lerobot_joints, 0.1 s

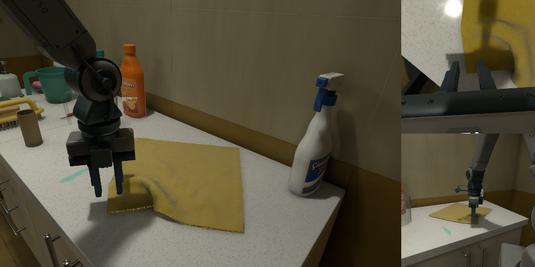R joints 54 25 3 124 -2 32 -60, 315 -314 41, 0 1 -100, 20 -98 -1, 28. Torso joints 494. Camera -106 -457 372, 89 -8 -44, -7 -100 4
{"j1.pos": 53.8, "j2.pos": 24.5, "j3.pos": 3.3, "j4.pos": 124.3, "j5.pos": -2.5, "j6.pos": 31.6, "j7.pos": -60.2, "grip.pos": 26, "t1.pos": 494.0}

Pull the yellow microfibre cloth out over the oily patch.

{"j1.pos": 53.9, "j2.pos": 27.7, "j3.pos": 3.1, "j4.pos": 124.7, "j5.pos": -2.8, "j6.pos": 28.3, "j7.pos": -60.5, "grip.pos": 26, "t1.pos": 494.0}
